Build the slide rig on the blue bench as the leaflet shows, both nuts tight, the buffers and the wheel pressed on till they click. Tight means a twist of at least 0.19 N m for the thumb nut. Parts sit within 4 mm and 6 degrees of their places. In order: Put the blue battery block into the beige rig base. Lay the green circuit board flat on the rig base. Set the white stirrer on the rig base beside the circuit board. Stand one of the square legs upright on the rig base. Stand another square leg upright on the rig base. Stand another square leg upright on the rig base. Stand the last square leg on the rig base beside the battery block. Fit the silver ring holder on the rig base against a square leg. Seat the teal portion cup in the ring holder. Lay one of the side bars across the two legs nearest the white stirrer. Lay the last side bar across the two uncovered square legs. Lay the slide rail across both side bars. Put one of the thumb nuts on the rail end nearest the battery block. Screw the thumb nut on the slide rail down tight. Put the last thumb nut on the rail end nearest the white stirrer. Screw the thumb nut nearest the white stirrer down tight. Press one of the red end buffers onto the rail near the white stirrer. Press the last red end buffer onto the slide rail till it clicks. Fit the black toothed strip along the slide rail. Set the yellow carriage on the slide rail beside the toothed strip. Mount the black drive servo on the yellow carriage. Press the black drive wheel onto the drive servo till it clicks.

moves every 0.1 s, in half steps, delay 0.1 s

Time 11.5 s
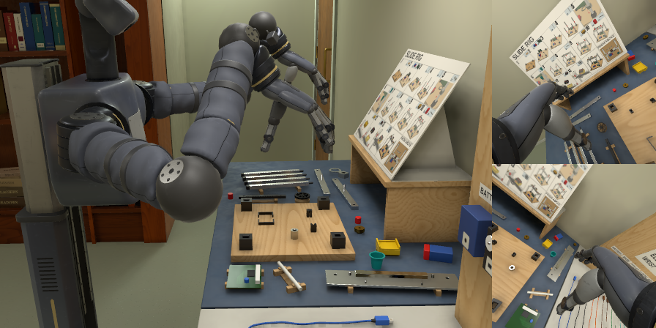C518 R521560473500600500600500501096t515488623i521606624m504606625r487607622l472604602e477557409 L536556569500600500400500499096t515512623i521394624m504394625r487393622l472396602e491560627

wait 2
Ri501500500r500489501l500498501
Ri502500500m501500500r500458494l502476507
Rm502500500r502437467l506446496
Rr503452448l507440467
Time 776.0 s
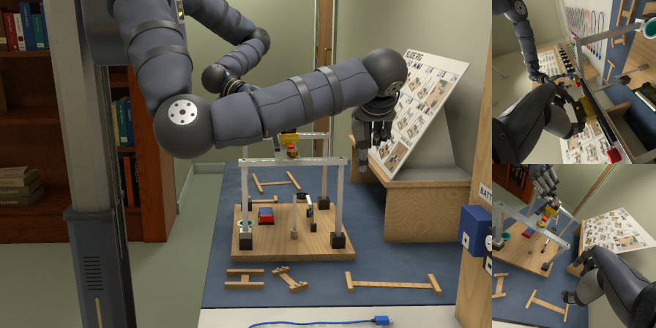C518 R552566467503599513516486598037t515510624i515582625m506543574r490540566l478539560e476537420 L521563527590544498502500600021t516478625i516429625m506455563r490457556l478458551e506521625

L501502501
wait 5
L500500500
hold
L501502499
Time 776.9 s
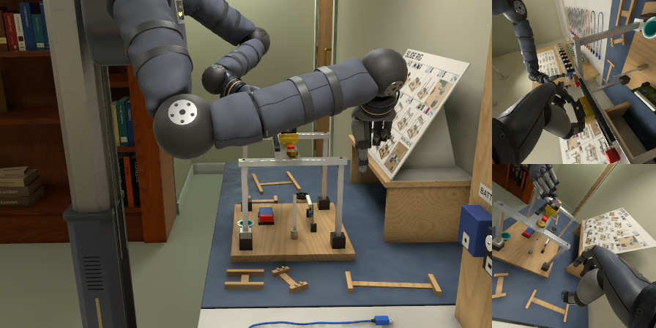C518 R552566467503599513516486598037t515510624i515582625m506543574r490540566l478539560e476537420 L521563527590544498502500600021t516478625i516429625m506455563r490457556l478458551e506521625

Lt500483496
L499502499
hold
L500502500
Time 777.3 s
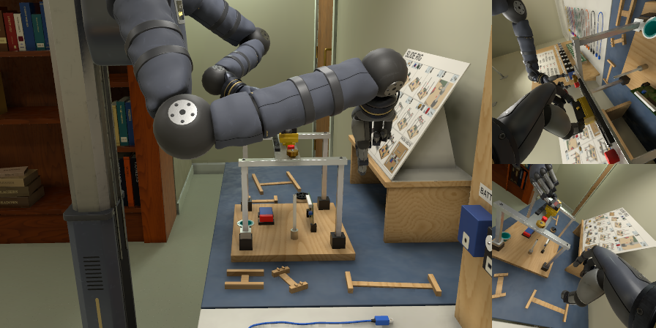C518 R552566467503599513516486598037t515510624i515582625m506543574r490540566l478539560e476537420 L521564527590544498502500600021t516478624i516429625m506455563r490457556l478458551e505521625

hold
hold
L499500501
hold
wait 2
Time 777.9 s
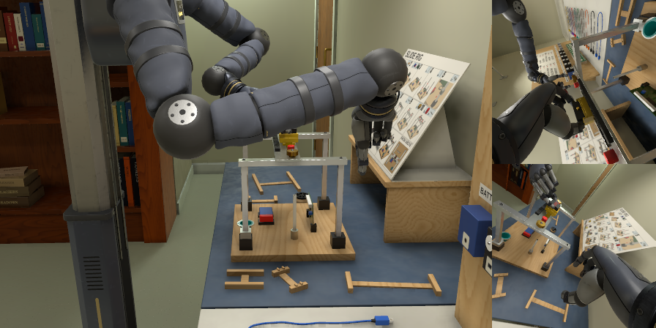C518 R552566467503599513516486598037t515510624i515582625m506543574r490540566l478539560e476537420 L521564527590544498502500600021t515478624i516429625m506455563r490457556l478458551e505521625

hold
Lt501487498i501513497
Lt500496499i500505499
Lt500501500i500499500
Lt500502500i500498500
Lt500503500i500497500
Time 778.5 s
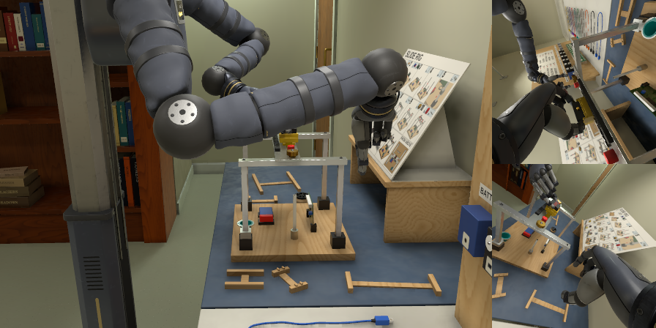C518 R552566467503599513516486598037t515510624i515582625m506543574r490540566l478539560e476537420 L521564527590544498502500600024t516481625i515427625m506455563r490457556l478458551e505521625

Lt500504500i500496500
Lt500509500i500490500m500501505r500501504l501502503
Lm500502507r500501503l501503504
Lm500501507r500502506l500501503
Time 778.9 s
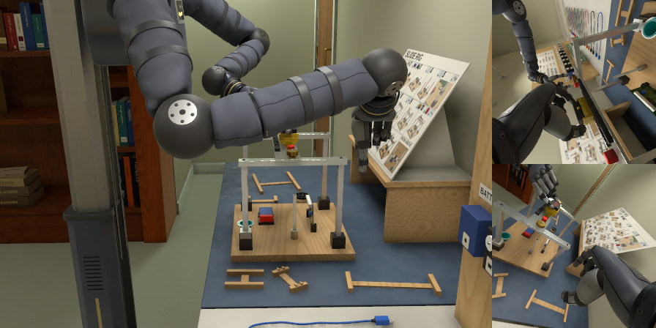C518 R552566467503599513516486598037t515510624i515582625m506543574r490540566l478539560e476537420 L521564527590544498502500600036t515488625i515418625m506457567r490458559l479460553e505521625

Lm500500506r500501504l500501502
Ll500500502
Lr500500502
Lm500499501r500500502l500500502
Lr500500502
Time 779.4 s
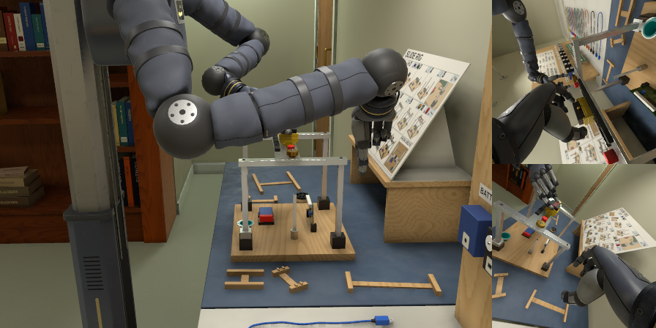C518 R552566467503599513516486598037t515510624i515582625m506543574r490540566l478539560e476537420 L521564527590544498502500600039t516491625i515417625m506456574r490460564l478460557e505521625

Lm500500501r500500502l500500502
Lr500500502
L500494500l501500501
L500486500l501501501
L501476501
L500472503l500500501
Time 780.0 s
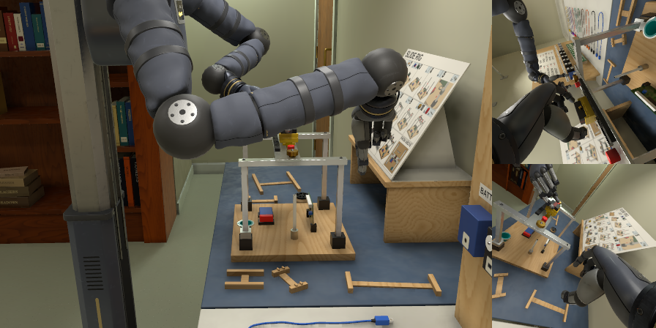C518 R552566467503599513516486598037t515510624i515582625m506543574r490540566l478539560e476537420 L521562527590544498502500600039t516490625i515417625m506457574r490460566l479461559e506520625

L501472501e511484500
L503476500
L501482499
L500488500
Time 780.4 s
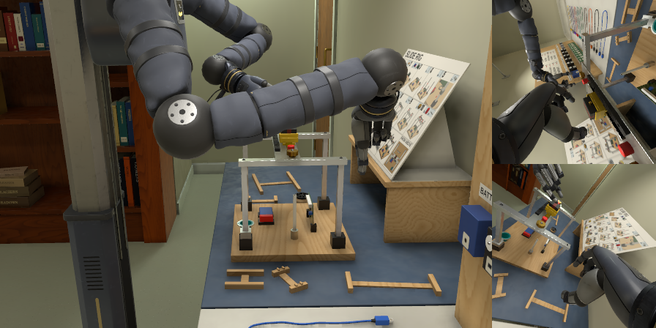C518 R552566467503599513516486598037t515510624i515582625m506543574r490540566l478539560e476537420 L521556527590544498502500600039t516490625i515417625m506457574r490460566l479461560e508518625

hold
L501498501
hold
L500500500
hold
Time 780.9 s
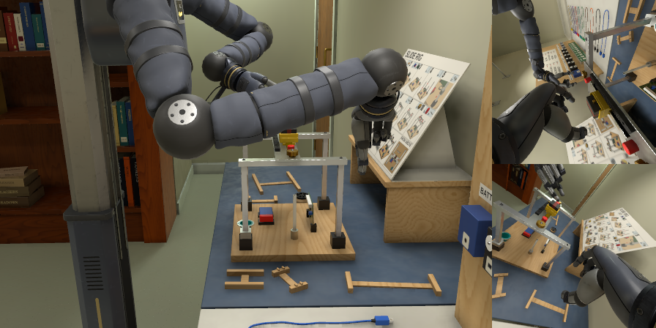C518 R552566467503599513516486598037t515510624i515582625m506543574r490540566l478539560e476537420 L521555527590544498502500600039t516490625i515417625m506457574r490460566l479461560e508517625

Lt499502500i501496501m500500504
Lt499508500i503489501m499495522
Lt500516500i506483500m498472544
Lt500518498i506484498m497448542
Lt500513498i505490498m498446524
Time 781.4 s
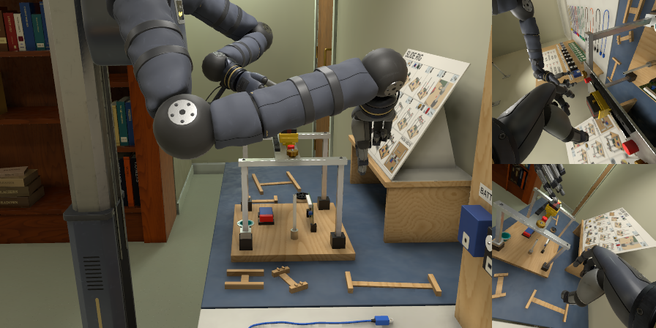C518 R552566467503599513516486598037t515510624i515582625m506543574r490540566l478539560e476537420 L521555527590544498502500600077t515506624i521398625m503429620r490460566l479461560e508517625

Lm503468505
Lm503485500
hold
L501500501t500497501i500502501m501500500
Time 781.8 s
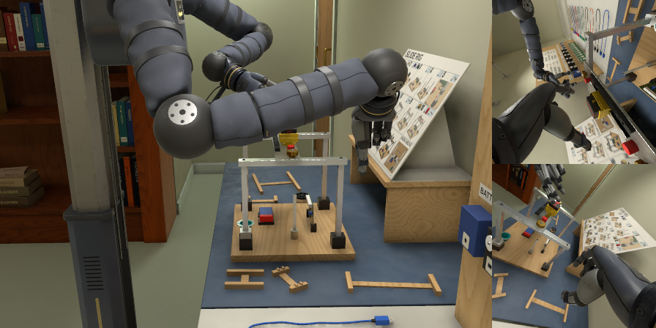C518 R552566467503599513516486598037t515510624i515582625m506543574r490540566l478539560e476537420 L521555527590544498502500600096t515512623i523394624m506394626r490460566l479461560e508517625

L509496511500500506500t500495502i500503501m500505500l500500499
L517492522499498513500t500497501m500502500
L527488535499498521500t500495501i500505501m500505500
L535484545500498525500t500495500i500509500m500508500
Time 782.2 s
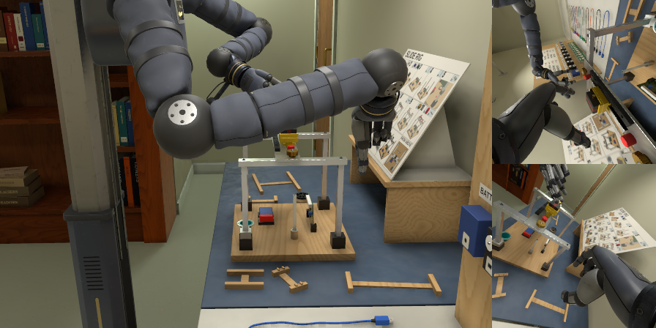C518 R552566467503599513516486598037t515510624i515582625m506543574r490540566l478539560e476537420 L525554532586552499501501600094t515508624i523399626m506398625r490460566l478461559e507511631

L537482548500498528500t500495500i500506500m500505500l500500501e491420555
L536482546499498530500t500493500i500505500m500507500e488418550
L535482545499496530500t500490500i500504500e482420547
L535484545499496530500t500492500i500508500m500508500e478424540
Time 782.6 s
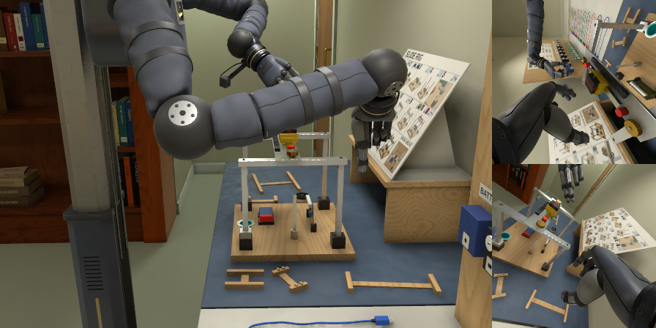C518 R552566467503599513516486598037t515510624i515582625m506543574r490540566l478539560e476538420 L532551542573569500499501600076t515498625i523408626m506408625r490460566l478461560e504494643

L533490549500498528500t500499500i500499500m500501500
L529498553500498528500t500494500i500502500m500505500r500500499l501500499
L521510556499496530500t500496500i500503500m500505500r500501500l501500500
L514520558499496530500i500502500
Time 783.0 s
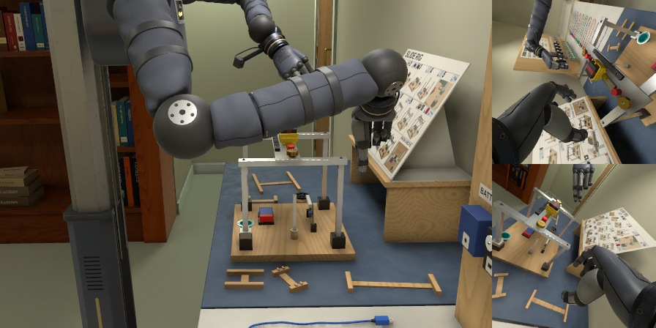C518 R552566467503599513516486598037t515510624i515582625m506543574r490540566l478539560e476537420 L538551553556583501497501600064t515491625i523412626m506414625r490460566l479461559e498480650

L511528561499496530500t500498500i500503500m500503500
L511528558499498527500e489450506
L509522548499498524500t500499500r500499500e499454496
L508518538500498520500i500499500e510454487
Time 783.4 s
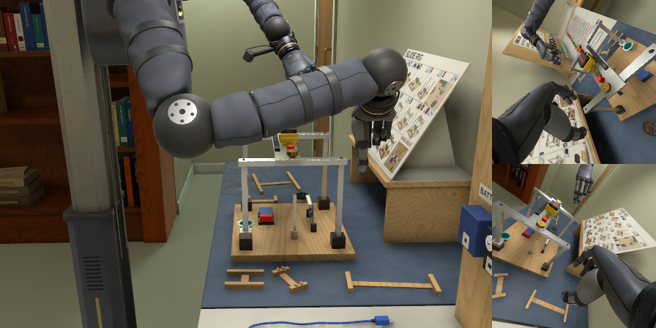C518 R552566467503599513516486598037t515510624i515582625m506543574r490540566l478539560e476537420 L539557566539592500495502600060t515490625i523414626m506417625r490460566l479461560e495469651

L508516532502498518500t500493500i500502500m500504500r500499499l500500499e517452480
L507514530502498516500t500500499m500500499r501500500l500500499e513464484
L506512528500498514500t500496500m500501500r500500499e500490497
L505510527500498514500t500503500m500498500r500500501
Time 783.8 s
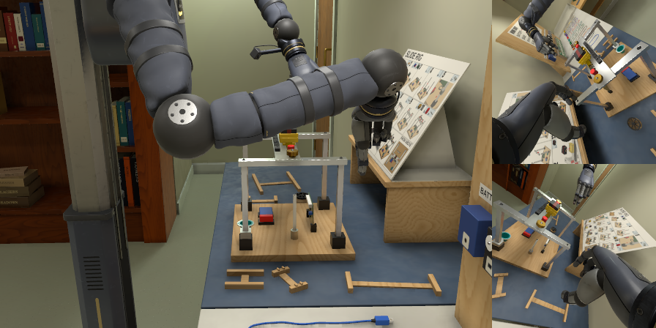C518 R552566467503599513516486598037t515510624i515582625m506543574r490540566l478539560e476537420 L540560572528596501493501600055t515487624i523416626m506418625r490460566l479461559e497463649

L502510527500498514500t500503500l500500501
L500516525499498513500e476548524
L500534525497500514500e482560519
Re500502500 L500554523500500514500e490564510
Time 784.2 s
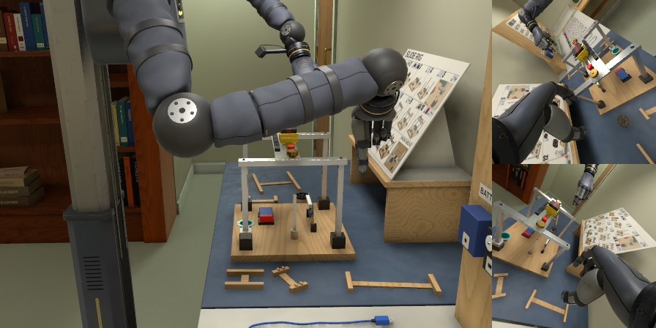C518 R552566468503599513516486598037t515510624i515582625m506543574r490540566l478539560e476537420 L540565578517598500492501600059t515490624i523416626m506417625r490459567l479461560e492473653

L497566514500498511500e496564501
L496568507499498510500
L497568506500498508500
L497568506500500508500
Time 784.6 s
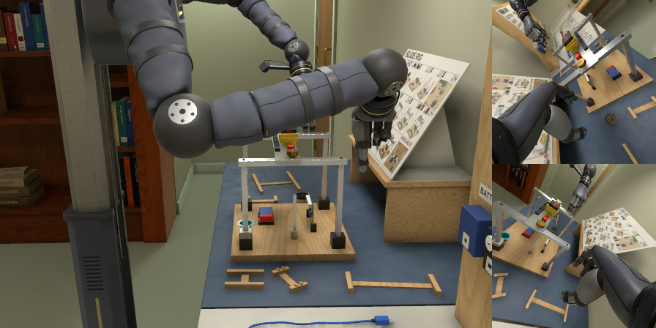C518 R552566467503599513516486598037t515510624i515582625m506543574r490540566l478539560e476537420 L540578580510600500491501600059t515490624i523416626m506417625r490459567l479461560e493483653

L497570509500500508500
L496570507500498508500
L496570507500498508500e512544481
L496570504499500507500e512544479
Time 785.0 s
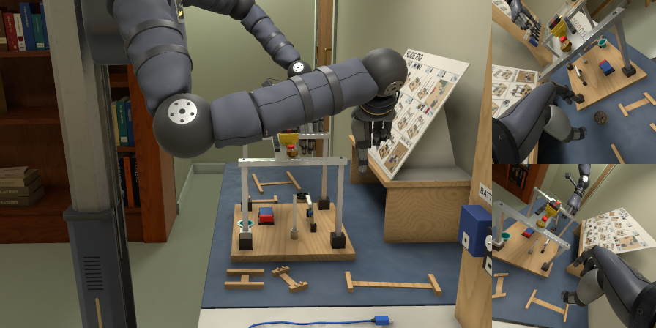C518 R552566467503599513516486598037t515510624i515582625m506543574r490540566l478539560e476537420 L538595582502600500490500600059t515490624i523416626m506417625r490459567l479461560e496495649

L499570499
L498568493
L498568490
L500564489500500500500
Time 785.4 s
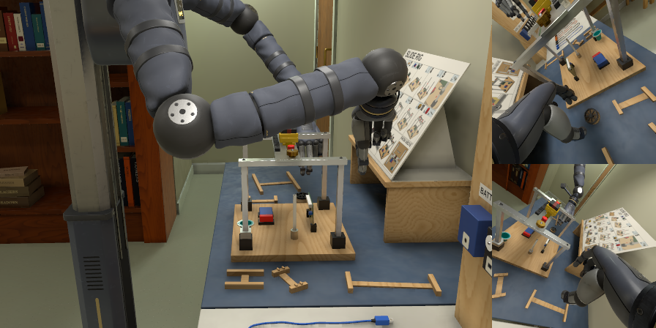C518 R552566467503599513516486598037t515510624i515582625m506543574r490540566l478539560e476537420 L538610581500600500490500600059t515490624i523416626m506417625r490459567l479461560e498507643

L500556492
L501546493
L501534496
L500520497e505512489
